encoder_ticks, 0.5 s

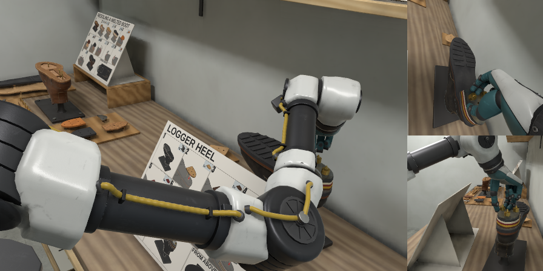R joints 27 60 80 60 -75 -6, 489 -598 237, 0 0 -100, 100 -5 0, 28, tips 15 25 124, 23 68 125, 6 68 125, -9 40 66, -22 39 60. Torso joints 405. Base. Camera -267 -396 658, 90 4 -44, 7 -100 4
2356,2734,2960,2731,1197,1978,28,15,25,124,23,68,125,6,68,125,-9,40,66,-22,39,60,405,0,0,2048

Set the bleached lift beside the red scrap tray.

2318,2727,3014,2621,1205,2185,28,15,25,124,23,69,125,6,68,125,-9,40,65,-21,39,60,405,0,0,2048
